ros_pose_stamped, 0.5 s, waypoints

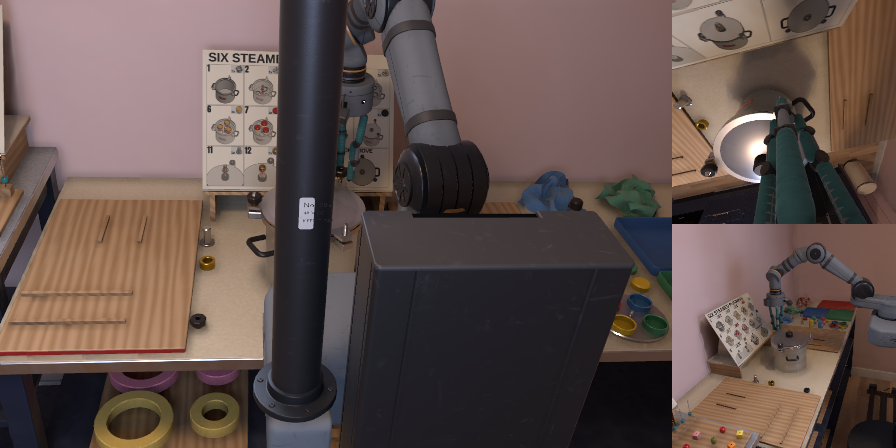R 647 31 189, 1 0 -100, 49 -87 0, 28. Base. Camera -600 219 864, 83 -12 -54, -11 -99 7
pose: {position: {x: 0.6474, y: 0.0313, z: 0.1894}, orientation: {x: 0.967, y: 0.254, z: 0.004, w: 0.000}}
gripper: {position: 0.0278}
base: {forward: 0.0000, left: 0.0000, turn_left: 0.000}

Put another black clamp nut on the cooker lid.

pose: {position: {x: 0.6467, y: 0.0310, z: 0.1853}, orientation: {x: 0.967, y: 0.254, z: 0.005, w: 0.000}}
gripper: {position: 0.0237}
base: {forward: 0.0000, left: -0.0002, turn_left: 0.000}
